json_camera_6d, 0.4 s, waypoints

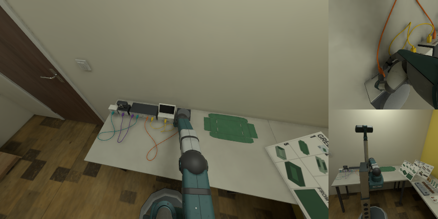R 153 123 958, 61 8 79, -78 26 57, 10, tips 18 28 107, 18 64 107, 7 43 68. Base. Head 100 54. Camera 877, 0 -59 -81
{"arm": {"position": [0.153, 0.123, 0.958], "rotation": [0.156, 0.963, -0.218, -0.779, 0.255, 0.572], "gripper": 0.010, "thumb": [0.018, 0.028, 0.107], "index": [0.018, 0.064, 0.107], "middle": [0.007, 0.043, 0.068]}, "base": [0.000, 0.000, 0.000], "head": [1.745, 0.944]}

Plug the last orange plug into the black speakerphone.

{"arm": {"position": [0.153, 0.127, 0.956], "rotation": [0.156, 0.964, -0.218, -0.779, 0.255, 0.572], "gripper": 0.010, "thumb": [0.017, 0.029, 0.107], "index": [0.018, 0.064, 0.108], "middle": [0.006, 0.044, 0.073]}, "base": [0.000, 0.000, 0.000], "head": [1.745, 0.944]}
